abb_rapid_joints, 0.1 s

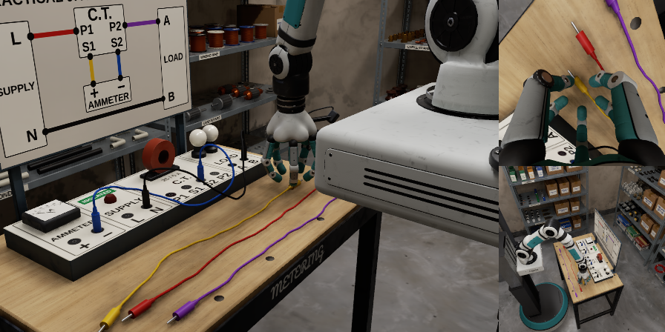R joints 22 41 117 -11 21 -107, 481 -190 837, 1 -7 -100, -8 99 -7, 49, tips 0 -33 146, 31 -10 146, 19 26 147, -19 26 146, -31 -10 146. Torso joints 738. Base. Camera -137 677 1267, 61 -71 -36, -76 -65 -1
MoveAbsJ [22.4,40.8,116.6,-10.6,20.9,-106.8], vmax, fine, tool0;
g_MoveTo 48.8;
Set_thumb [0.0,-32.8,146.1];
Set_index [30.6,-10.1,146.4];
Set_middle [18.9,26.2,146.5];
Set_ring [-18.7,25.9,146.3];
Set_little [-31.3,-10.3,146.2];
Set_torso [738.5];
Set_base [0.0,0.0,0.0];

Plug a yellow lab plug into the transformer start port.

MoveAbsJ [22.4,42.8,116.0,-11.0,19.3,-106.2], vmax, fine, tool0;
g_MoveTo 49.1;
Set_thumb [0.0,-33.3,146.3];
Set_index [31.0,-9.6,146.4];
Set_middle [19.0,26.2,145.9];
Set_ring [-18.8,26.0,146.3];
Set_little [-31.4,-10.4,146.1];
